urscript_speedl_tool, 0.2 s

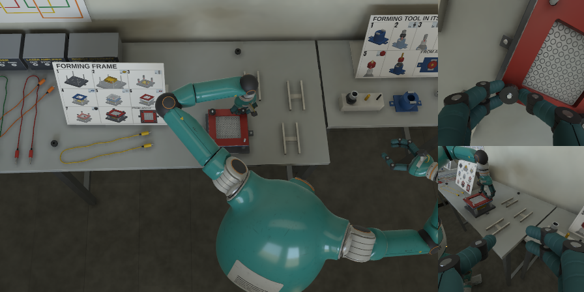R 663 1463 499, -66 45 61, 66 -4 75, 40, tips 0 -29 146, 12 28 146, -12 28 146. L 166 1680 736, 0 100 0, -91 0 -40, 18, tips 0 17 145, 12 -17 146, -12 -17 146. Base. Camera 1784, 4 94 33, 100 -4 0

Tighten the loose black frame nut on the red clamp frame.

speedl(in_tool([0.000, 0.000, 0.000, 0.00, 0.00, 0.00]), a=5) # right
rq_move(173) # right
set_thumb([0.000, 0.000, 0.000]) # right
set_index([0.000, 0.000, 0.000]) # right
set_middle([0.000, 0.000, 0.000]) # right
speedl(in_tool([0.000, 0.000, 0.000, 0.01, 0.00, -0.07]), a=5) # left
rq_move(249) # left
set_thumb([0.000, 0.046, 0.022]) # left
set_index([0.000, -0.041, 0.015]) # left
set_middle([0.000, -0.036, 0.014]) # left
set_base([0.000, 0.000, 0.00])
